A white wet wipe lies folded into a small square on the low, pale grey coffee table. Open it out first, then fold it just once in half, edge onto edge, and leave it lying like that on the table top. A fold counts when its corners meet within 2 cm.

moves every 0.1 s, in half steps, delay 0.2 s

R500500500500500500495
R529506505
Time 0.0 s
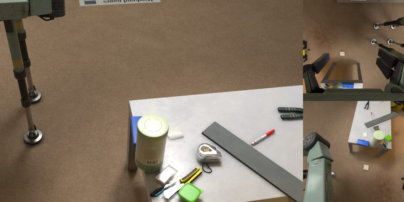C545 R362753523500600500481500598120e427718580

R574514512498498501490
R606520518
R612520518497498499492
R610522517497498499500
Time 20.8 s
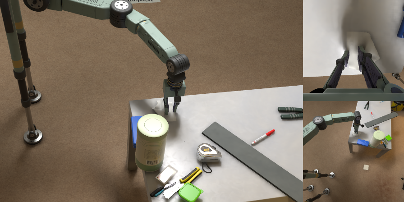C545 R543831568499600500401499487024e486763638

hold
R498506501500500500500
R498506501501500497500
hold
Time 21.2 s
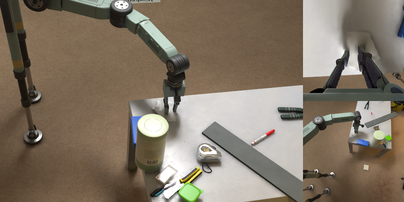C545 R544831568499600500401499487024e486763638

R500506500500500500500
hold
hold
hold
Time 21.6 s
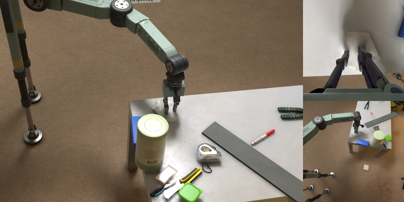C545 R544831568500600500401500487024e487763638

R500504500500500500490
R500504500501500502490
R500504500500500500490
R500504500500500500492
R500504500500500500493
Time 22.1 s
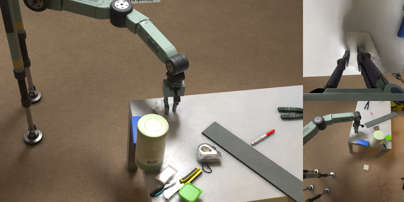C545 R544831568499600500401499487014e486763638

R500502500500500500495
hold
R500502500
hold
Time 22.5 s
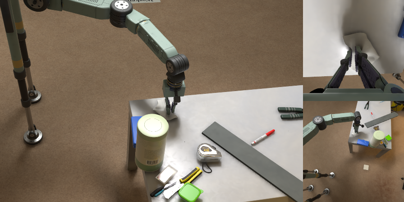C545 R543832568500600500401500487007e486763638

hold
R497480499
R493456498500498500500
R486440496
R479442495500498500500
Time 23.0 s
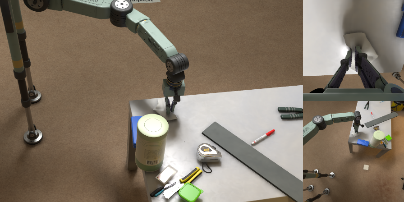C545 R543827568500600500401500486007e487761639

R472448493500498500500
R468450492500498500500
R467456490500496500500
R465460491501496502500
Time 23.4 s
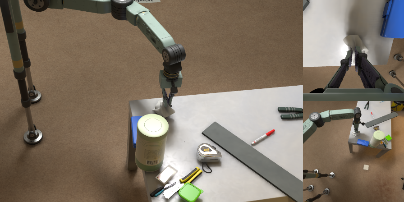C545 R537816567501600500401501485007e487755642

R461466490
R461472490501498502500
R475484494
R492494496500498500500
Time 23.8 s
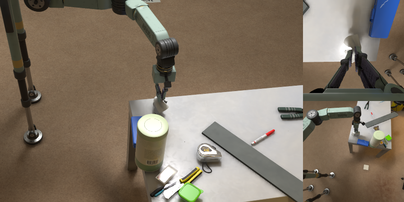C545 R530809565500600500401500483007e487751644

hold
R500500500
hold
hold
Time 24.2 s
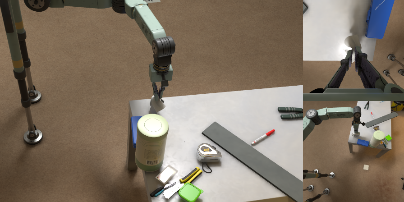C545 R528808564501600500402500481007e487750645

hold
hold
hold
hold
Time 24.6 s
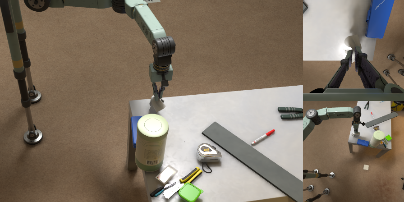C545 R528808564500600500402500482007e487750645

hold
hold
hold
hold
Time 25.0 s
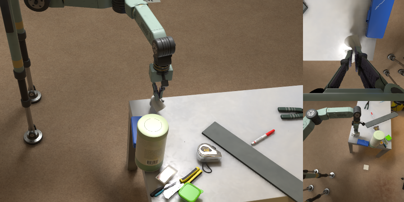C545 R528808564500600500402500482007e487750645

hold
hold
hold
hold
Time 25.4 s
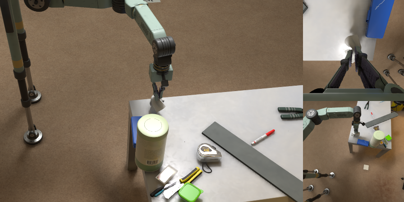C545 R528808564500600500402500482007e487750645

hold
R509512501501500497500
R520524504502500493500
R538530506501500491500
R552528509501500491500
R562534512503500490500
R566542513502500489500
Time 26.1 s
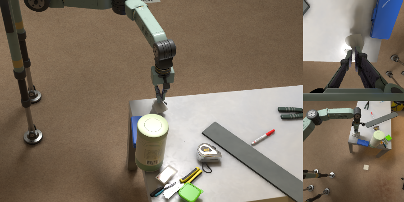C545 R534812565505600501402505482007e487752643

R563550512500500489500
R562556512500500489500
R550560510501500491500
R539556508502500493515
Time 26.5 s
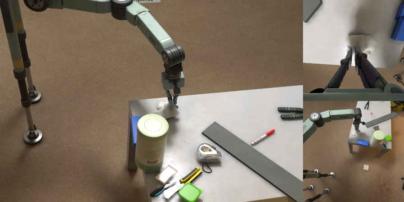C545 R547821568511599502402511482007e487757638

R522534503
hold
hold
hold
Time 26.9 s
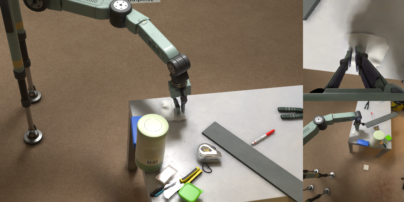C545 R554831569515599503403515482014e486761635

hold
R500498500500500500510
R500480500
R497460499499500504531
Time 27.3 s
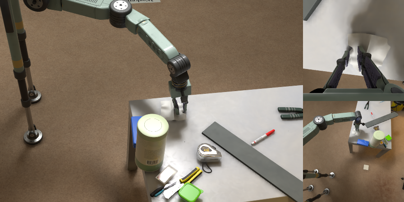C545 R554831569515599503403515482023e486761635

R489448500497500510500
R475450502495500517540
R458452506496500518536
R448454508498500518500
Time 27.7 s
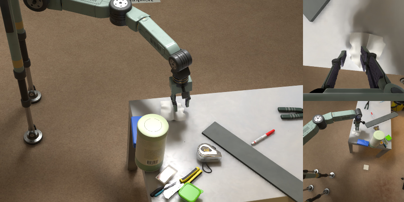C545 R553823569511599502402511482048e486757636

R464472506498500513500
R484492503500500506500
hold
R500500500
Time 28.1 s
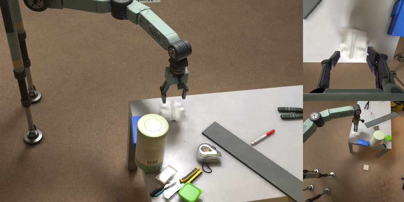C545 R545815570500600500402500482080e487754640

R501500497500500500487
R503506490500504500500
R505514485500508500474
R505520483500510500500
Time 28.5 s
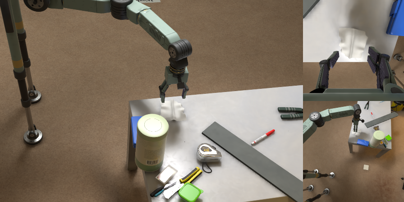C545 R545815570500600500402500482079e487754640

R504522486500510500475
R504526488500510500500
R504528488500510500479
R503530490500510500500
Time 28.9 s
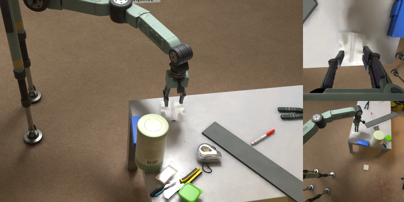C545 R545819567500600500401500488047e486756635

R502532495500510500500
R500536500
R500538500
R500528500
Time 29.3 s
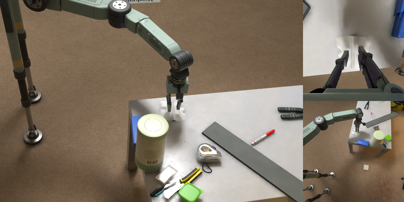C545 R546825565499600500400499495026e485760631

R500518500
R500508500
R498506501
R486504503
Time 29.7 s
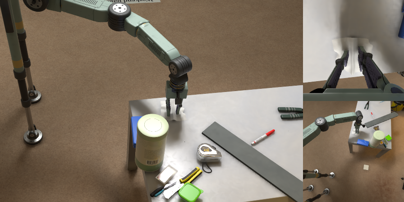C545 R546831565499600500400499496026e485763631

R471504508500498500500
R458504513500496500500
R451504513501494502500
R444504515501492502500
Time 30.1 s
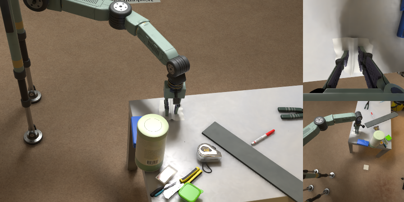C545 R542831566500600500400500495026e487762639

R438504517501492502500
R434504519499492503500e504508560
R432504517501492502500
R432504517501492502500
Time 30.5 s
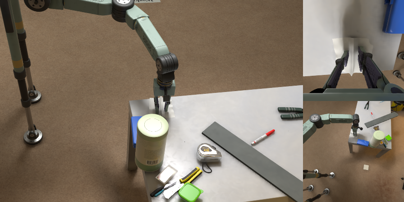C545 R532831569500600500400500491026e488762648

R434504517501492502500
R440504517501494502500
R446504515501494502500
R454504514501494502500
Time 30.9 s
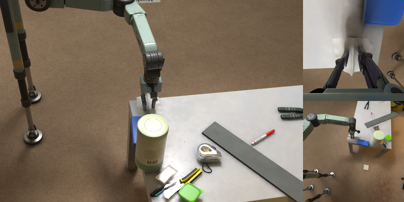C545 R519831573500600500401500485026e488762658

R462504511
R477504506501498502500
hold
hold
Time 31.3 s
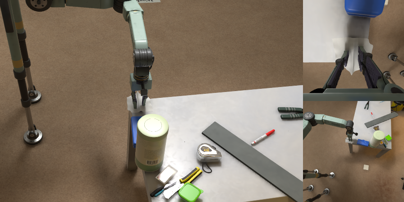C545 R509831576500600500402500482026e488762664

hold
hold
R488504502
R477504502
hold
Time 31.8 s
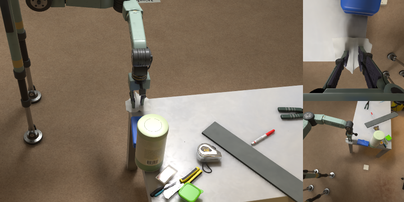C545 R508831576500600500402500481026e488762663

R492504501
hold
hold
hold
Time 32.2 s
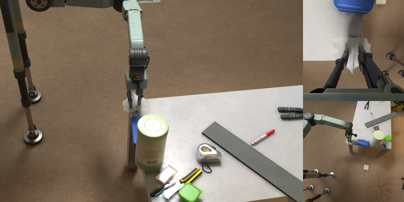C545 R505831576500600500402500481026e488762664

R510504503
R519504506
R530504507
R534504507
R539504508
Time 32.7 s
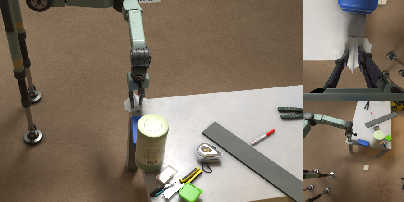C545 R509831577499600500402499481026e488762664

R545504508
R548504504
R550504497499500498500
R547504490
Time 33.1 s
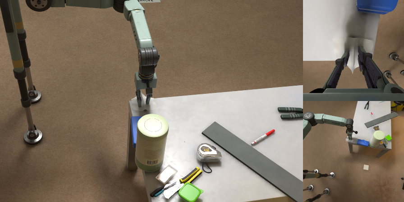C545 R516831578499600500402499481026e488762664

R545504482
R540504475
R536504470
R535504467
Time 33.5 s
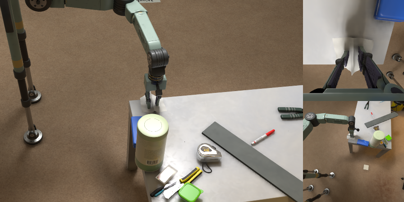C545 R527831575500600500402500481026e488762656

R532504465
R528504465
R527504467
R522504473
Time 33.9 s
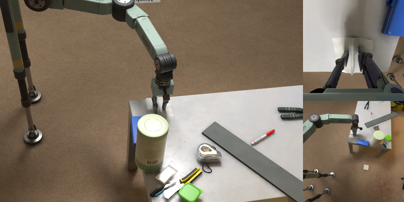C545 R533831569499600500402499481026e488762648

R516504480500500500508
R509506488
R502506495
hold
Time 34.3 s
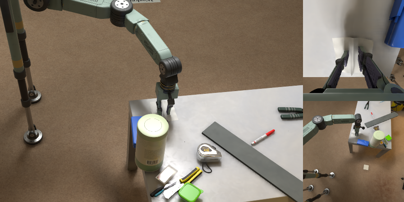C545 R537831564499600500402499481027e487763639

R500506500500500500508
hold
hold
hold
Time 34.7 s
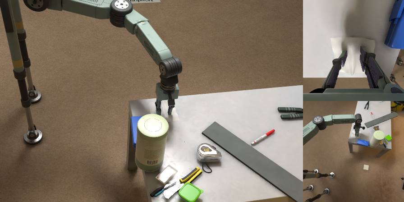C545 R537831563500600500402500481042e486763638

R500506500500500500504
hold
R500504500
R500490500
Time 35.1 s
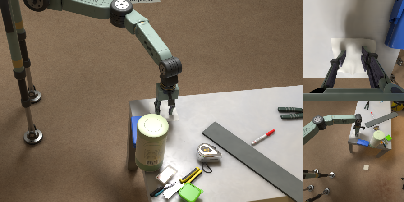C545 R537831563500600500402500481045e486763638

R501474502500500500520
R498458507
R497452516500500500536
R495446527
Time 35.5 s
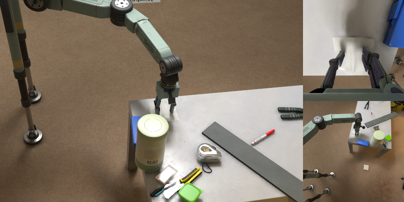C545 R537827564500600500402500481056e487760639

R493446534
R495464527
hold
hold
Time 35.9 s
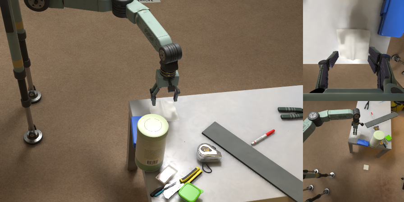C545 R536817569500600500402500481085e488756645

hold
R501506496500500500487
R502512493500500500474
R501518491
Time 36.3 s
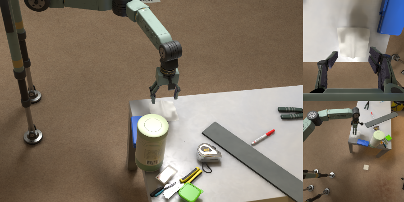C545 R536817570500600500402500481084e488755646

R502520493500500500469
R502522493
R502524495500502500472
R501526497
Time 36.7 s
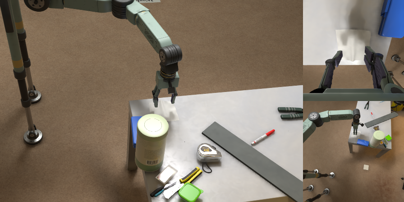C545 R536821568500600500402500481053e488757644

R500530500
R500534500
R500534500
R500526500
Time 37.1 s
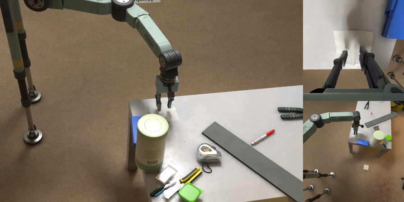C545 R536827568499600500402499482034e488760643

R500518500
R499510498
R499506498
hold
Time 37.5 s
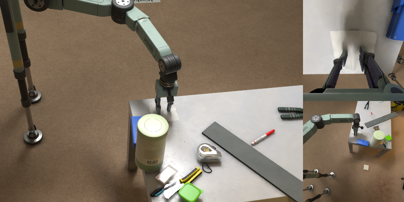C545 R536831568500600500402500482034e487762643

hold
hold
R500504500499500498500
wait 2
R500506500500500500490
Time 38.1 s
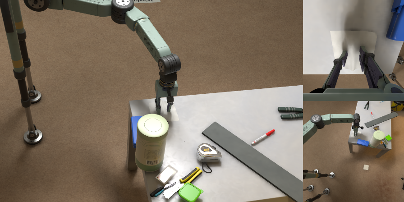C545 R536831567501600500402501482034e487762644

R500504500500500500490
R500504500500500500490
R501504502500500500490
R501504502500500500490
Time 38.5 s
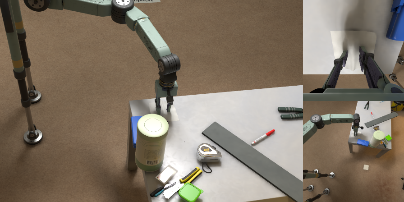C545 R536831567500600500402500482030e487762644

R501504502502500499490
R502504499502500499492
R502502499500500500495
hold
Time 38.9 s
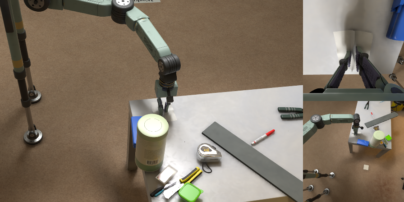C545 R536832567500600500402500483009e487762643

hold
hold
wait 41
R500480500
R500460500
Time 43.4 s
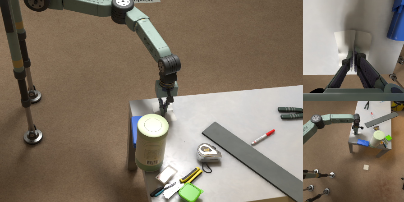C545 R536832567500600500402500482002e487762643

R500450500
R498456501
R500460500
R500464500
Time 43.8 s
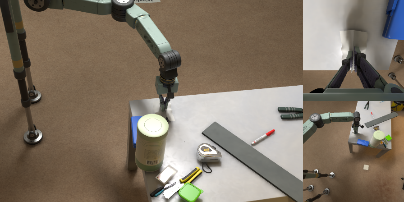C545 R536825567500600500402500483002e488759644

R500478500
hold
hold
hold
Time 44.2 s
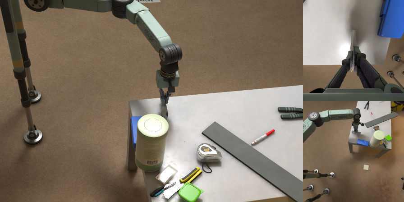C545 R536818567500600500402500482002e488755644

hold
hold
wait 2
R493508498504500486500
R484516497505500473500
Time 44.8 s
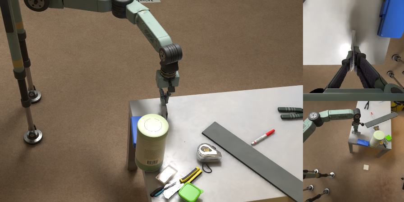C545 R536818567500600500402500483002e488755644

R473522497507500466500e502494531
R465528495506500464500e502498525
R459534491505500465500
R454538491505500466500
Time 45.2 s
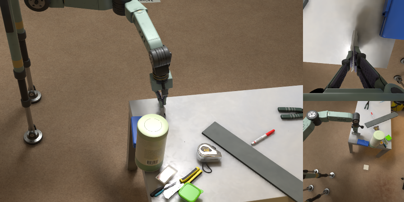C545 R532822567520598504404520483002e488754649

R457538492507500466500
R466530495508500468500
R480518496504500480500
hold
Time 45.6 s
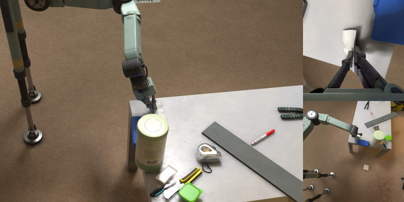C545 R523829565544590508412544484002e488754647

hold
hold
R500496500500500500512
R497492499500500500518
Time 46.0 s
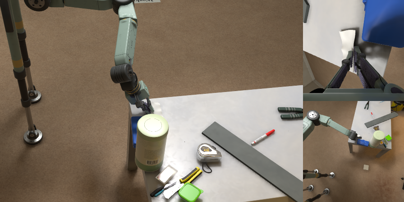C545 R521831565549587509415550485002e488754647

R484476497
R471460495501500502531
R478452497498500513500
R491456499495500527533
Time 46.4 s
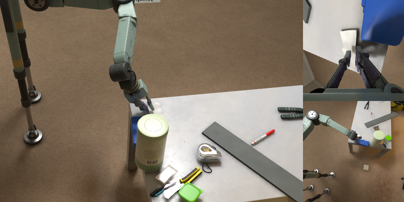C545 R518826564549587509415550485023e488751647

R504458505494498536500
R508458506494500538532
R518460509494500536500
R527462512493500534532
